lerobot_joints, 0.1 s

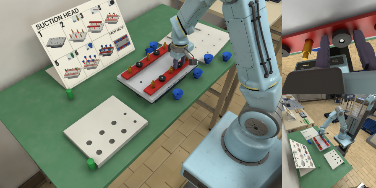R joints -6 24 -24 125 8 39 -37, 446 -95 106, 1 0 -100, -8 -100 0, 38. Torso joints 529. Base. Camera 31 583 769, 46 -50 -73, -74 -67 0
{"j1.pos": -5.8, "j2.pos": 24.2, "j3.pos": -24.3, "j4.pos": 125.1, "j5.pos": 8.2, "j6.pos": 39.0, "j7.pos": -37.2, "grip.pos": 53, "t1.pos": 529.3, "forward.pos": 0.0, "left.pos": 0.0, "turn_left.pos": 0.0}

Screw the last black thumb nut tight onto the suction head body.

{"j1.pos": 1.4, "j2.pos": 22.4, "j3.pos": -16.0, "j4.pos": 126.6, "j5.pos": 2.6, "j6.pos": 37.3, "j7.pos": -58.8, "grip.pos": 53, "t1.pos": 529.3, "forward.pos": 0.0, "left.pos": -0.1, "turn_left.pos": 0.0}
